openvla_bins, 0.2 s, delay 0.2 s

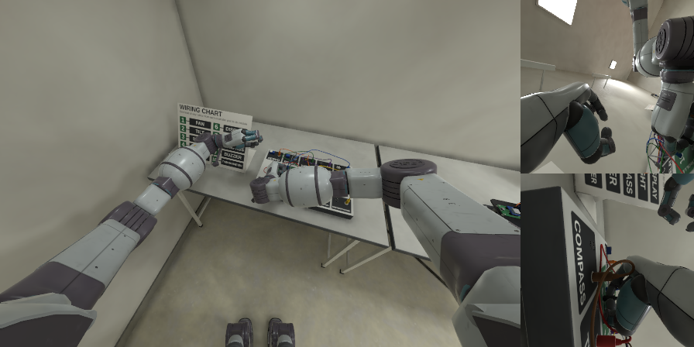R 138 5 881, 76 14 63, -21 -87 44, 0, tips 21 45 132, 27 69 135, 8 55 79. L -1 -149 798, 90 0 43, -42 27 87, 6, tips 24 -39 133, 27 -77 135, 9 -54 93. Base. Head 0 51. Camera 740, 0 -63 -78

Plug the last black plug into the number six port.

128 128 128 128 128 128 0 127 117 133 126 141 134 128 126 134 128 128 128 128 128 128 14 128 128 128 128 128 128 128 128 128 128 128 128 128 128
